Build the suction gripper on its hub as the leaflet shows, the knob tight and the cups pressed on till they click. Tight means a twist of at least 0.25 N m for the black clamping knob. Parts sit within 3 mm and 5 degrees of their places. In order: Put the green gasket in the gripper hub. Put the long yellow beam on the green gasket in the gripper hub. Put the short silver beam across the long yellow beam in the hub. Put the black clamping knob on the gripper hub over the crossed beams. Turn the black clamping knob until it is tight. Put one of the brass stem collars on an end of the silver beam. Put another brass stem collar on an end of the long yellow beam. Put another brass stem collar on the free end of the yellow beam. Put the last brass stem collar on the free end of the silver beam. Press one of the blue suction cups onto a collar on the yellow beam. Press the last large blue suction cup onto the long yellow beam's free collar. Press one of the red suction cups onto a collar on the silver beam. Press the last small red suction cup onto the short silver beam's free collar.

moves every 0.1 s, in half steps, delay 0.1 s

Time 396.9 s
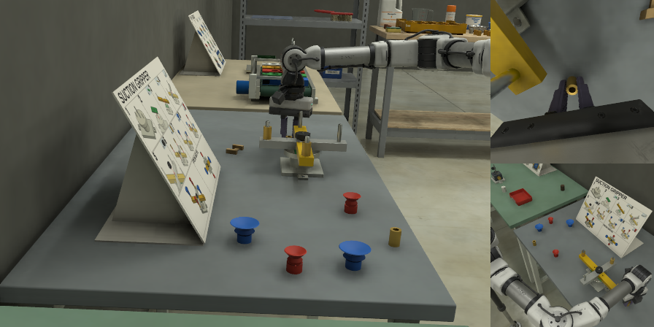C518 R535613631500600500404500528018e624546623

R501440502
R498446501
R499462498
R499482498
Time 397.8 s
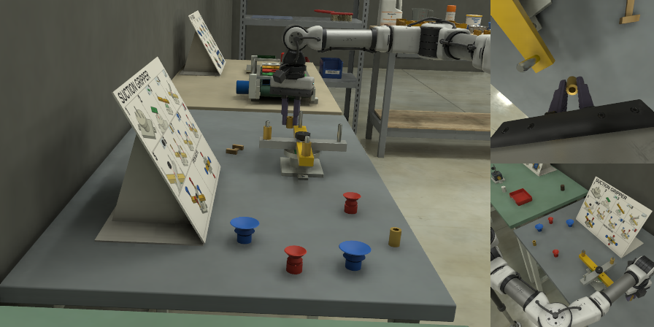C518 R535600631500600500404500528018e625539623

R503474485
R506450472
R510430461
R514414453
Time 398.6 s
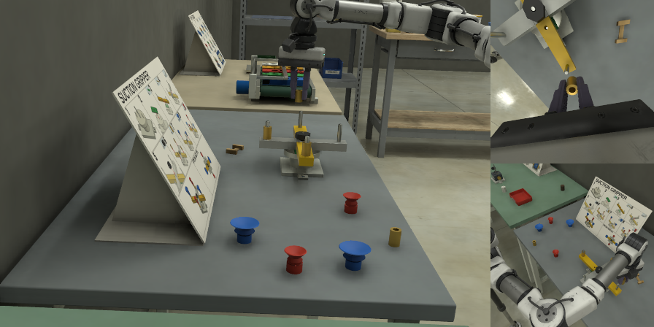C518 R539578617500600501404499528018e628528623

R504524492e504518502
R503520500e501518502
hold
R500500500
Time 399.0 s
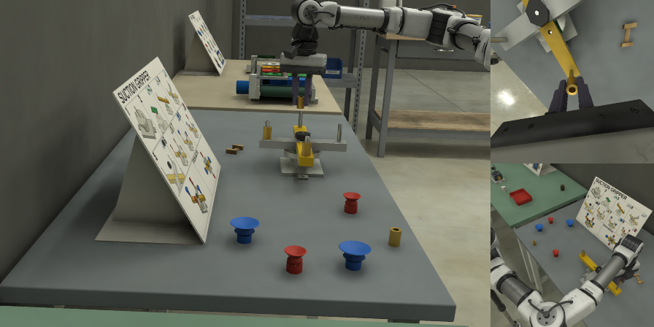C518 R539582615500600500404500528018e629531624

hold
hold
R500504500
R502508499
R503510500
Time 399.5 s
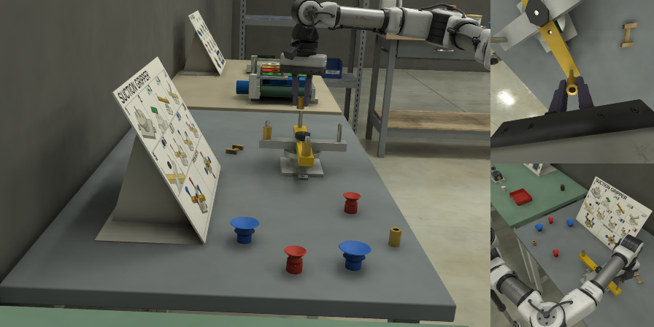C518 R539583615500600500404500528018e629531624

R503508500
R502506499
R502508499
R500514500
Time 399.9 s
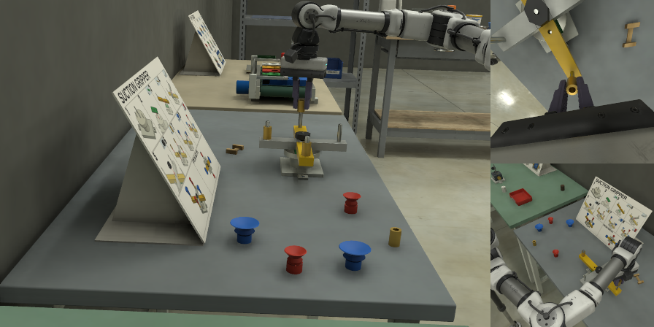C518 R540585615500600500404500528018e630532624

R500520500
R500526500
R502530499
R502532499
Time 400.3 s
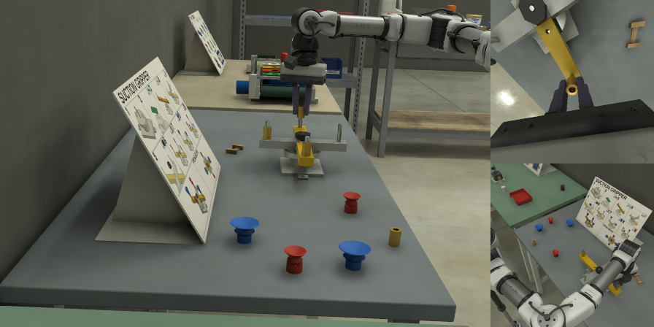C518 R540589615500600500404500528018e630534624

R500530500
R500524500
R500516500
hold
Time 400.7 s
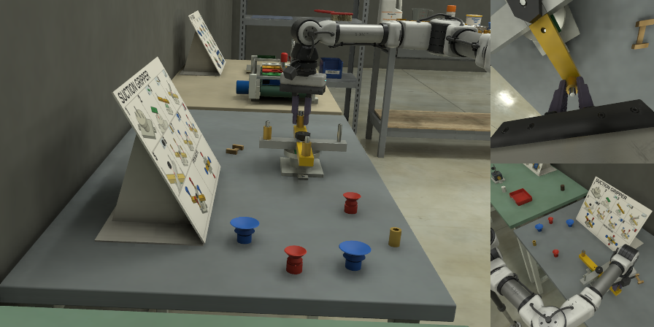C518 R540595615500600500404500528018e630537624

hold
hold
R500502500500500500524
hold
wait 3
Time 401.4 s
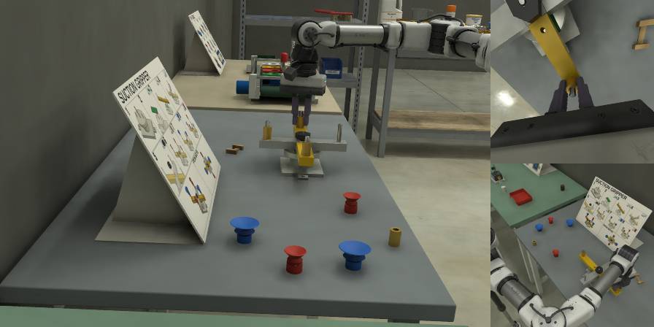C518 R540595615500600500404500528018e630537624

hold
R500498500
hold
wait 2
R500486500
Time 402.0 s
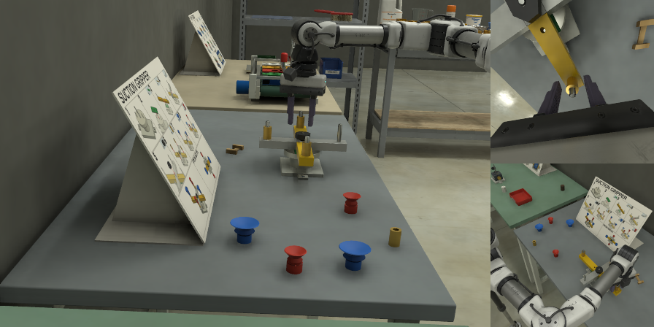C518 R540595615500600500404500528042e630537624

R500468497
R501448489
R506440472
R512452445
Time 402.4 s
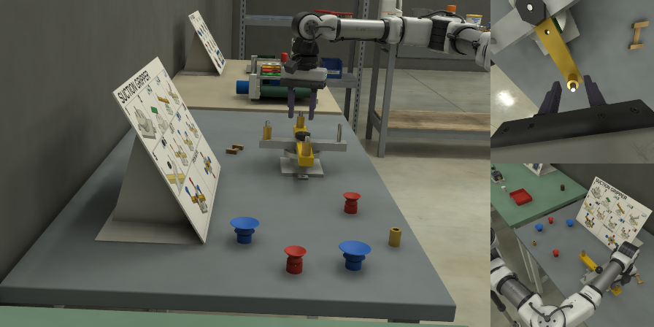C518 R540589614500600500404499528042e630534624

R517476418
R521494400
R523502390
R526504388
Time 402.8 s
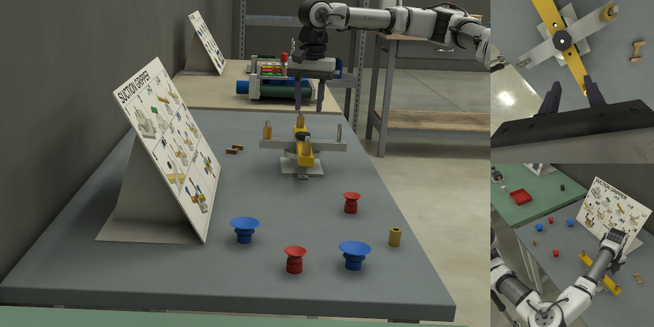C518 R543583601499600501404499528042e630530624

R528506387e478504497
R528508387
R528508387
R528508389
